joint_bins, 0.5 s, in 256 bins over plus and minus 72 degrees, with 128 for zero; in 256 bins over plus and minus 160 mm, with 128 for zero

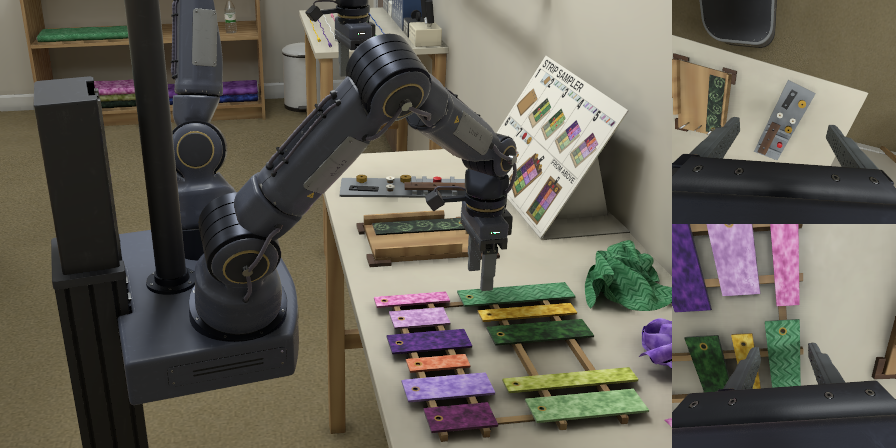R joints 2 36 12 98 -33 55 37, 482 -175 911, 0 0 -100, 14 99 0, 60. L joints -11 9 -18 84 -17 86 -6, 420 340 1127, 0 0 -100, 0 100 0, 110. Torso joints 507. Base. Camera -131 -1337 1629, 26 86 -43, 95 -30 -1

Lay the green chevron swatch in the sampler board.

128 129 127 129 127 125 131 140 128 128 128 128 128 128 128 255 128 128 128 128
